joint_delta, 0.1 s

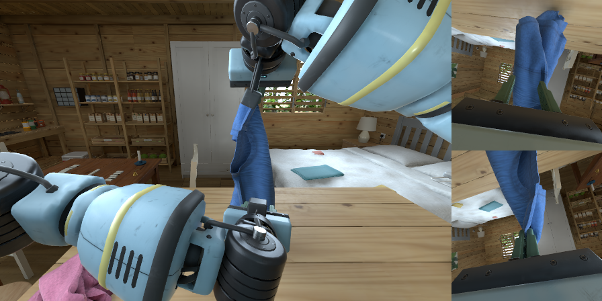R joints 147 13 -73 76 -122 95 -120, 635 -69 1323, 85 -7 -53, 8 100 -1, 3. L joints 136 9 -100 113 30 -82 101, 551 -76 1077, 92 -24 -31, 25 97 0, 47. Torso joints 382. Base. Head 0 18. Camera 217 0 1329, 95 0 -31, 0 -100 0

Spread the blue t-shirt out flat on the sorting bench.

R500499500499499500500497 L494526491521465526501500 B500500500
